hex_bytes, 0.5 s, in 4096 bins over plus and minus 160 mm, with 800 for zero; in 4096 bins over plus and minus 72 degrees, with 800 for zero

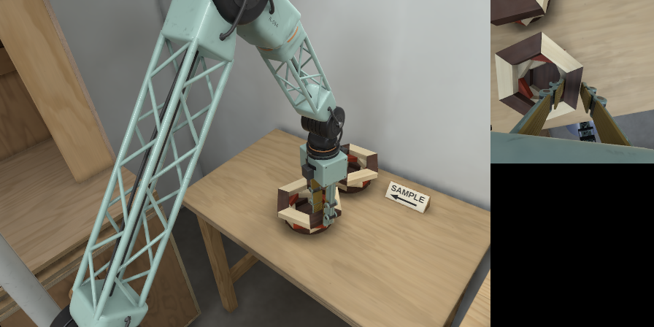R 141 823 804, 0 100 0, 43 0 -90, 46. Base. Camera 927, -8 60 80, 99 13 0

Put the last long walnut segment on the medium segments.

7FF8016C2800800800AF1800800800
